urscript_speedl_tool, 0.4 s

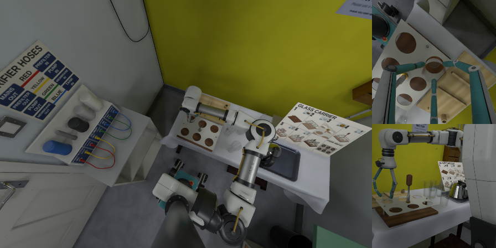R 37 893 399, 0 100 0, 27 0 96, 56, tips 0 -34 199, 30 17 199, -29 17 199. Base. Camera 993, 0 93 36, 100 0 0

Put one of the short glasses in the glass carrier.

speedl(in_tool([0.000, 0.000, 0.004, 0.00, 0.00, 0.00]), a=5)
rq_move(194)
set_thumb([0.000, -0.032, 0.007])
set_index([0.042, 0.028, 0.014])
set_middle([-0.038, 0.026, 0.013])
set_base([0.000, 0.000, 0.000])
